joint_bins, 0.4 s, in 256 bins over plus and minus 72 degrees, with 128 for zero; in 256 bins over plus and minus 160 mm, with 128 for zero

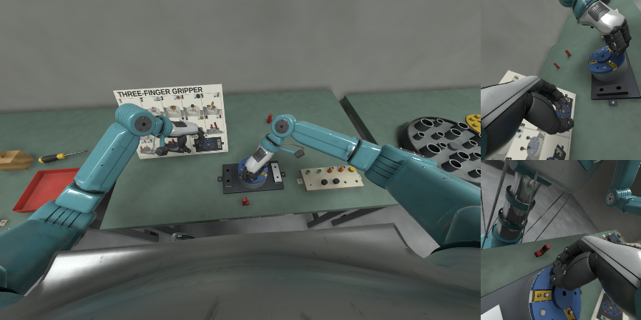R joints 50 31 -69 89 90 -73 -73, 363 -81 100, 0 0 -100, -49 87 0, 16, tips 15 31 125, 24 62 126, 6 62 125. L joints 31 29 -31 104 49 -75 -12, 466 139 171, 0 0 -100, -64 76 0, 30, tips 15 -24 124, 24 -70 125, 6 -69 125. Torso joints 458. Base. Camera 97 -5 650, 53 -4 -85, -8 -100 0

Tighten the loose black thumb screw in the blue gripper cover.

103 141 142 162 70 155 225 0 129 135 125 128 125 127 128 125 127 128 128 128 128 128 128 128 80 128 128 128 128 128 128 128 128 128 129 128 128 128
